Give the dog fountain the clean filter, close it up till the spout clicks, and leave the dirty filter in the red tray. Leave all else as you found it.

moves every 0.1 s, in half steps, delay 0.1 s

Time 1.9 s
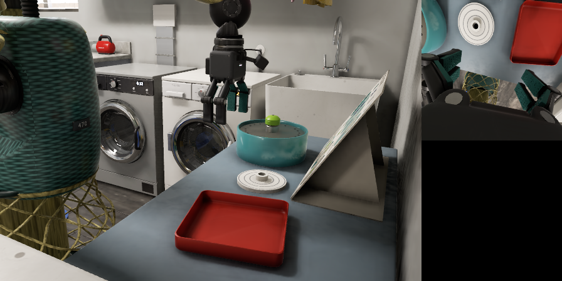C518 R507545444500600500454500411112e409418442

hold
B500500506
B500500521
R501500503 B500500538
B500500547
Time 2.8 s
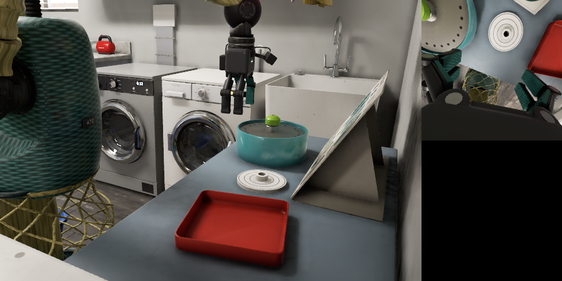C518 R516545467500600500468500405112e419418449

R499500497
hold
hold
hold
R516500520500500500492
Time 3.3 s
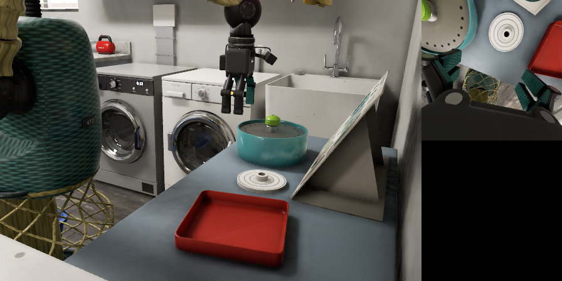C518 R516545467500600500468500405112e419418449

R534502543500500500476
R553506566
R563506576500500500480
R567508583e561536530
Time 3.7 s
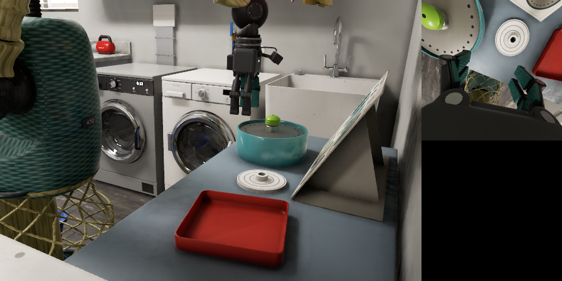C518 R522545475500600500468500405088e425420454

R568510585501500498487e565542516
R571512584e568548509
R569512583e569552512
R556516569e556544517
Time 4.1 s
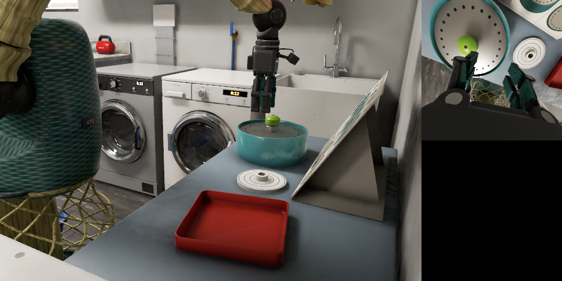C518 R537547492500600500467500405064e438429460

R539518551e543536512
R520510526e523520501
R506502507e509506495
hold
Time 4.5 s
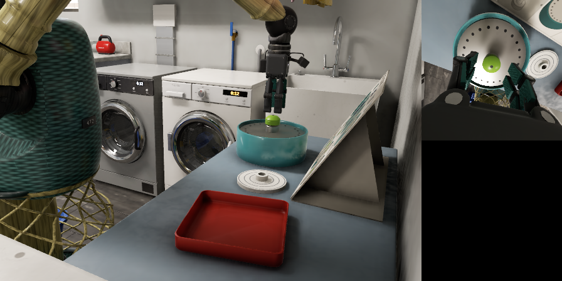C518 R546550504500600500468500405064e448437462

R498500499500500500500
hold
R500504500
R498524499
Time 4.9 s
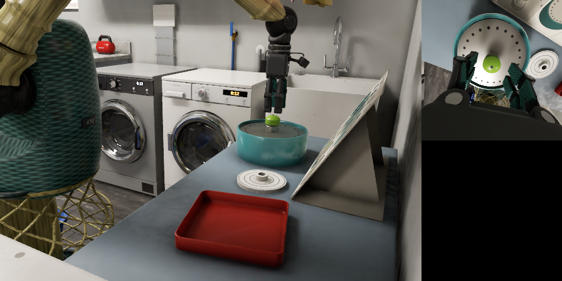C518 R546551504500600500468500405064e448437462

R496546500
R496550500
R497536501e515514489
R497516501e511508483
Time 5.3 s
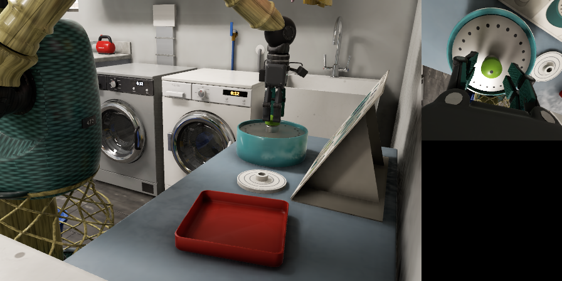C518 R546558504500600500467500405064e450439463

hold
hold
R500498500500500500466
hold
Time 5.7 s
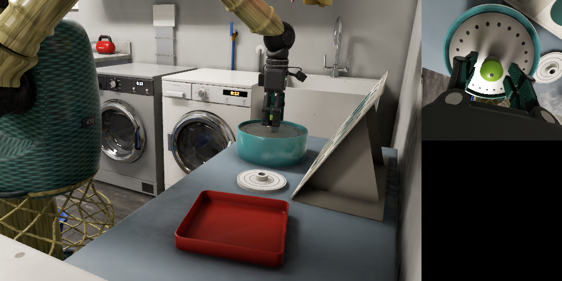C518 R545560504500600500467500405064e452440461

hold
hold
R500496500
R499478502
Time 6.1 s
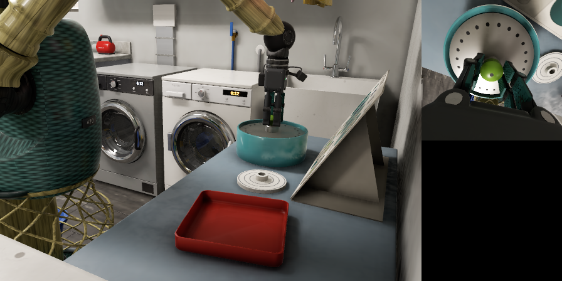C518 R545560504500600500467500405041e452440461

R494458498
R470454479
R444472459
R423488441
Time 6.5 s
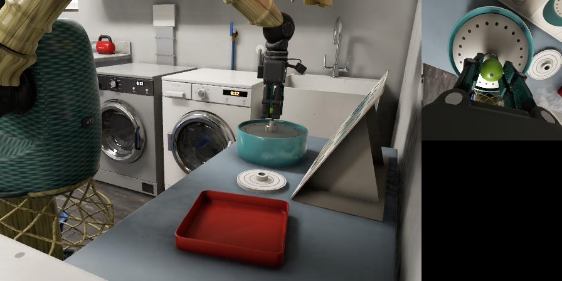C518 R543554502500600500467500405042e448436459

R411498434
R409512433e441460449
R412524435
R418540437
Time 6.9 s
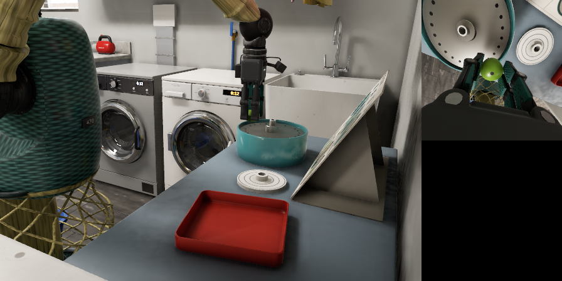C518 R525553489501600500467501405042e435426450

R425556440
R440578451
R456592466
R474586480e535524504
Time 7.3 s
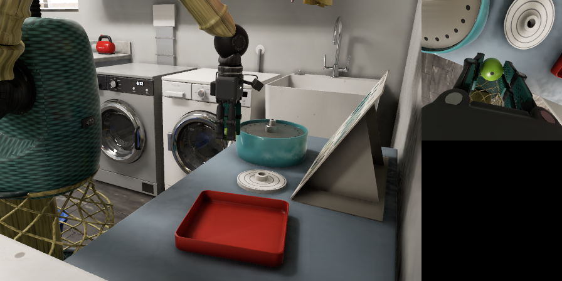C518 R511563477500600500467500405041e430424443

R489566491e534524506
R495536496e522514505
hold
hold
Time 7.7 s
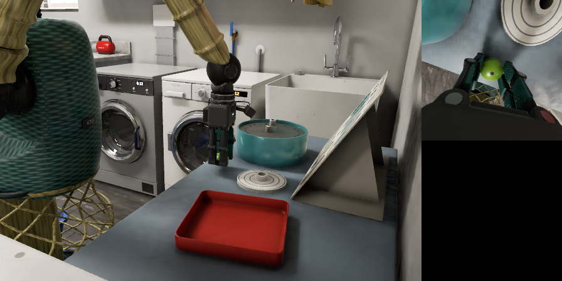C518 R506580473500600500468500405041e437428444

hold
hold
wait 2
R501498503
hold
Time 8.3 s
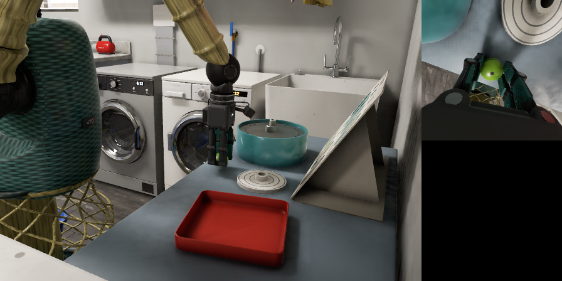C518 R506580473500600500468500405041e436428444

hold
R500500500
hold
R500508500
R499522502
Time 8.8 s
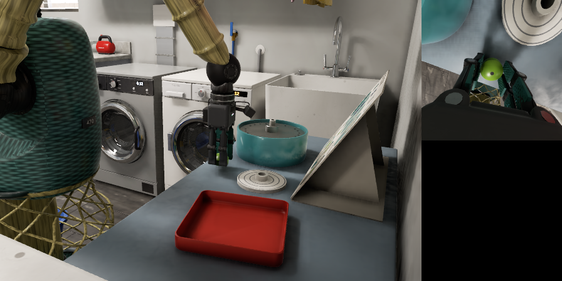C518 R506580474500600500467500405041e437428444

R499530502
R500526500
R500516500500500500520
hold
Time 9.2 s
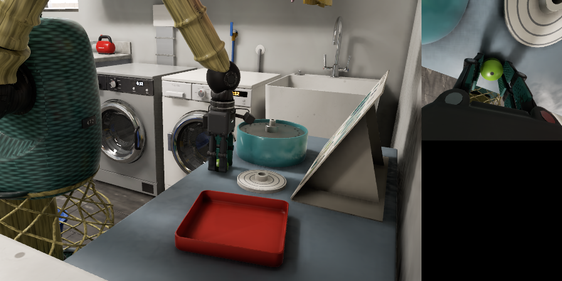C518 R506584474500600500467500405041e440430446

hold
hold
R500482500
R500456500
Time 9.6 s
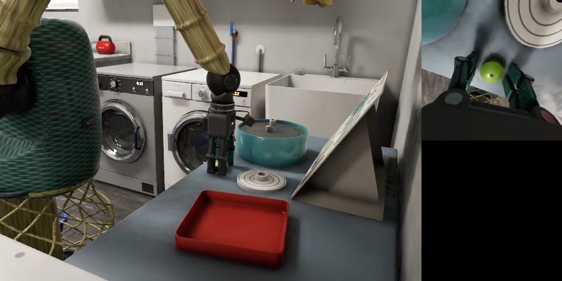C518 R506586474500600500467500405061e441431446

R505430504
R510414508
R525410519
R541412530e476484496
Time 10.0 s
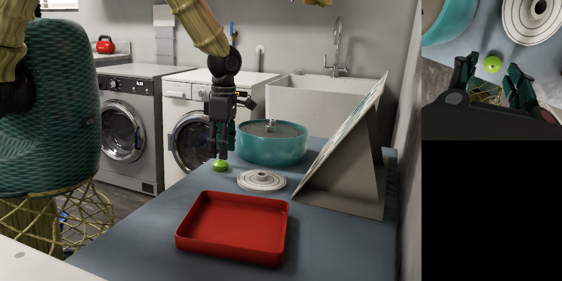C518 R507572475500600500467500405061e432425444

R558426544e499498508
R571442554e521512522
R580462562
R581480565
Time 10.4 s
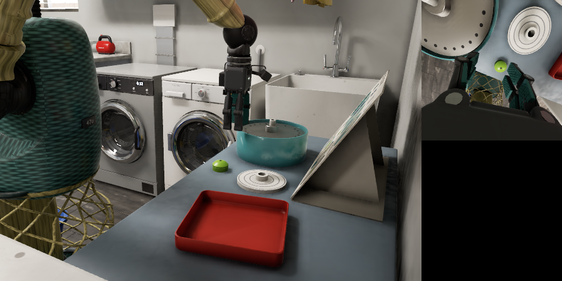C518 R518556483500600500467500405061e431424446

R582492569
R582502569
R574510561
R559516546
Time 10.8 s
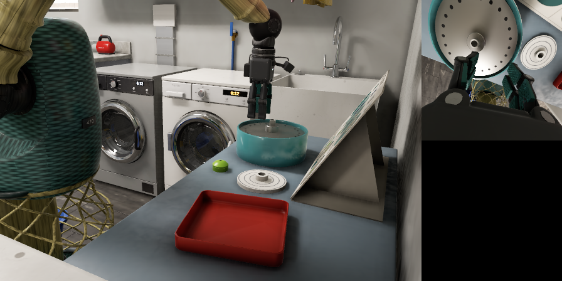C518 R536553497499600500467499405061e443432456

R536514528
R515506511
hold
R500498500
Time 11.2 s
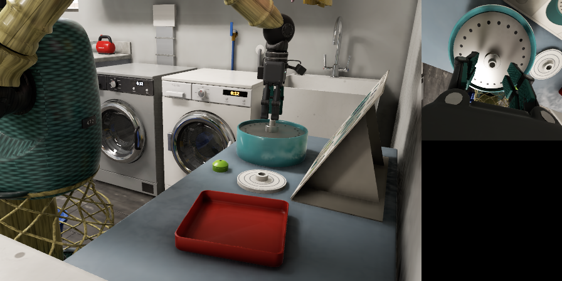C518 R544556504499600500467499405061e449438461

hold
R502514501
R503540497e517516496
R503552497e523520497
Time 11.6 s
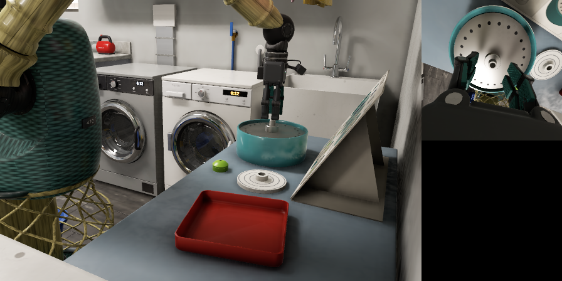C518 R544556504500600500467500405061e450438461

R501546498
R498528499
R497512501
hold
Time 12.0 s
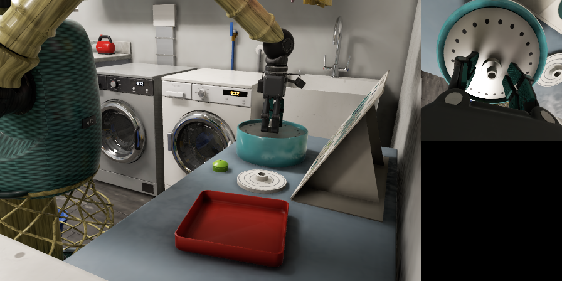C518 R545565504500600500467500405061e454442461

hold
R500498500500500500465
hold
hold
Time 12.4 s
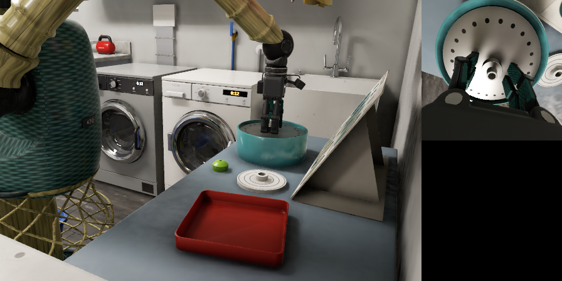C518 R545566504500600500467500405060e454442461

hold
hold
hold
Re504504486
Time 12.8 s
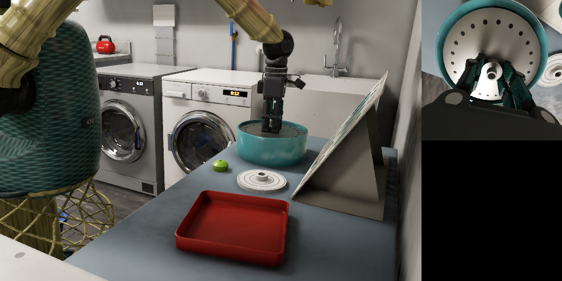C518 R545566504500600500467500405037e454442461

Re511510463
Re516516446
Re519520439
Re519524439
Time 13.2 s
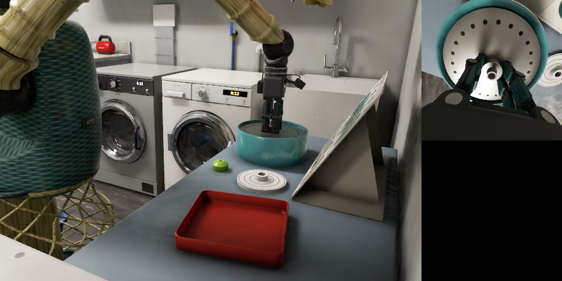C518 R545566504500600500467500405037e456444455

Re520526441
Re521530439
Re521532439
Re520536441
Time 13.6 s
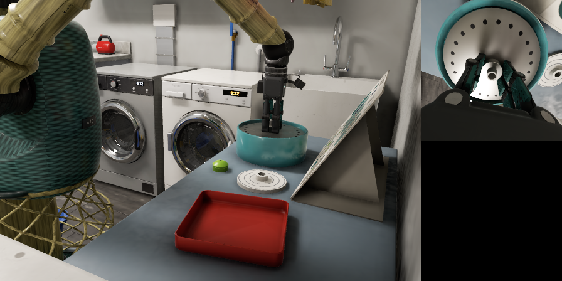C518 R545566504500600500468500405037e460449442

Re522540442
Re522544442
Re521544446
Re522548448
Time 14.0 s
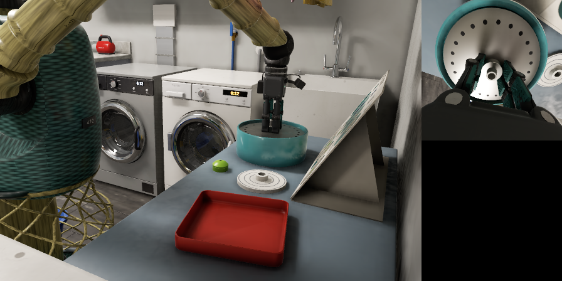C518 R545566504500600500467500405037e464458430

Re522552448
Re520556452
Re521558455
Re520560457
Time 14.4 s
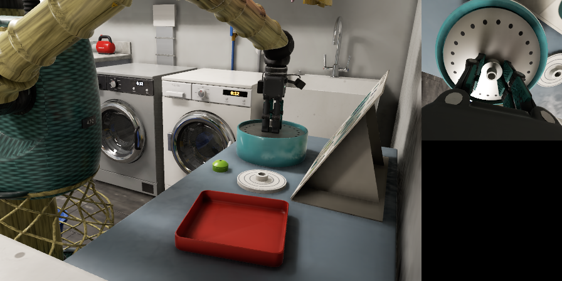C518 R545566504500600500467500405037e469468420

Re521564461
Re519566465
R499486502e511544474
R499466502e500508489
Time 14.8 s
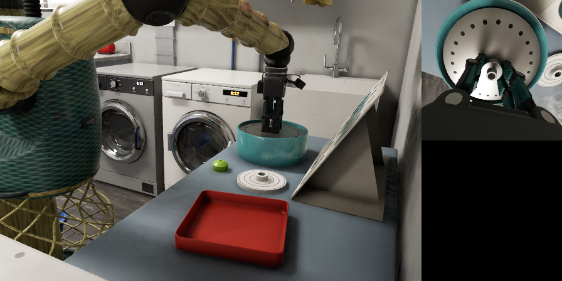C518 R545566504500600500467500405037e473482411

R499442502e491480501
R501430503e488472504
R496430514e488468512
R489430532e491466522
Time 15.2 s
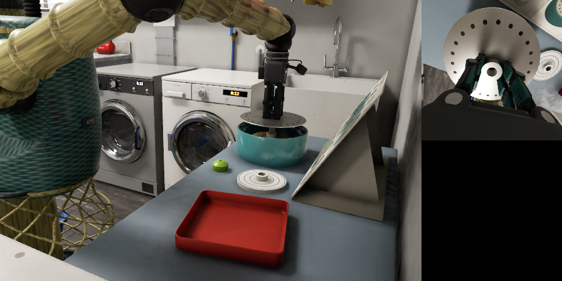C518 R545554504500600500467500405037e472480410

R478428553e493462536
R469424569e494460545
R467424577e495460554
R474430582e498464562
